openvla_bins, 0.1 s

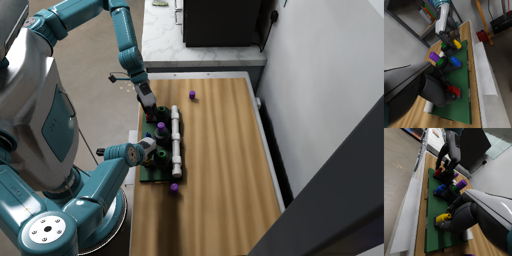R -154 108 953, -2 57 82, 51 -70 50, 7, tips 15 30 124, 15 61 126, 7 44 68. L -168 -53 1071, -2 62 78, -61 -63 48, 7, tips 15 -31 124, 15 -61 125, 7 -44 71. Base. Camera 900, 3 -60 -80

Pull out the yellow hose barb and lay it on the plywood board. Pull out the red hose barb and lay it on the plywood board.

129 127 127 128 128 128 0 128 128 128 128 128 128 128 128 127 128 127 127 128 128 128 0 128 128 128 128 128 128 128 128 127 128 128 128
